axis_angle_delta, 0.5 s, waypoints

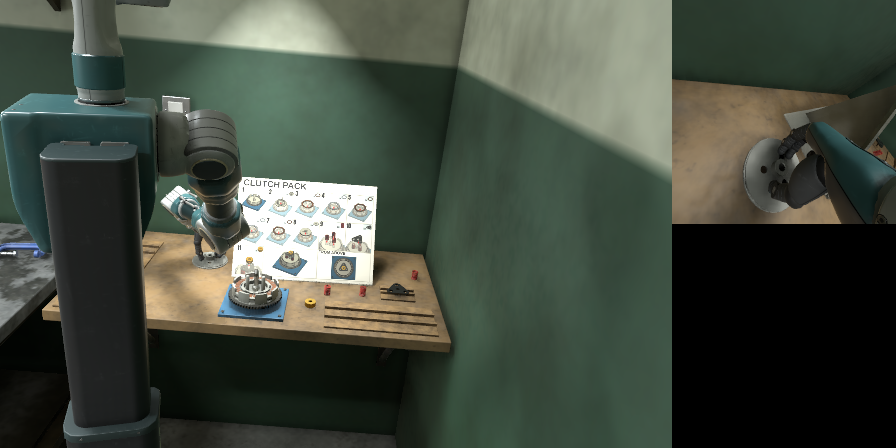R 640 -196 18, -1 0 -100, 40 -91 0, 39, tips 15 20 125, 23 73 125, 6 74 125, -10 40 66, -21 39 60. Base. Camera -858 -127 757, 88 -28 -38, -26 -96 9

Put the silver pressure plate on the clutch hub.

position: 0.0 -0.1 0.0; gripper: 0.3; thumb: 0.0 1.0 0.0; index: 0.0 -1.4 0.0; middle: 0.0 -1.5 0.0; ring: 0.0 0.0 0.0; little: 0.0 0.0 0.0
base: 0.0 0.0 0.0
